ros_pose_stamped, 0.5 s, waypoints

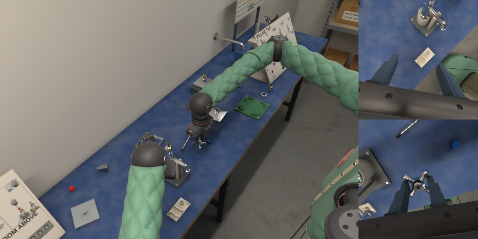R 648 -6 109, 0 0 -100, -17 -99 0, 32. L 603 296 253, 23 -35 -91, -84 -54 0, 70. Base. Camera 232 652 965, 45 -57 -68, -80 -60 -3
right_pose: {position: {x: 0.6481, y: -0.0061, z: 0.1087}, orientation: {x: 0.996, y: -0.086, z: -0.001, w: 0.002}}
right_gripper: {position: 0.0323}
left_pose: {position: {x: 0.6027, y: 0.2957, z: 0.2534}, orientation: {x: 0.857, y: -0.468, z: 0.189, w: 0.103}}
left_gripper: {position: 0.0701}
base: {forward: 0.0000, left: 0.0000, turn_left: 0.000}

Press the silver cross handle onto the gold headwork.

right_pose: {position: {x: 0.6669, y: 0.0479, z: 0.1910}, orientation: {x: 0.976, y: 0.219, z: 0.001, w: -0.001}}
right_gripper: {position: 0.0224}
left_pose: {position: {x: 0.6026, y: 0.2958, z: 0.2535}, orientation: {x: 0.857, y: -0.468, z: 0.189, w: 0.103}}
